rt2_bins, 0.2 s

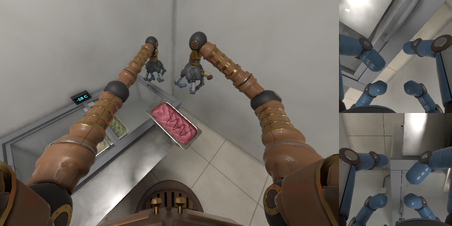R 701 -144 1058, 0 0 -100, 0 100 0, 46, tips 0 -31 177, 34 0 132, 0 34 132, -34 0 132. L 921 97 977, 3 0 -100, 80 61 2, 46, tips 0 32 177, 34 0 132, 0 -34 132, -34 0 132. Head -1 51. Camera 116 -2 1544, 63 -1 -78, -2 -100 0

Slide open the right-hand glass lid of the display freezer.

0 128 128 128 128 128 128 195 128 128 128 128 128 128 128 128 128 128 128 128 128 128 128 128 128 128 195 128 128 128 128 128 128 128 128 128 128 128 128 128 128
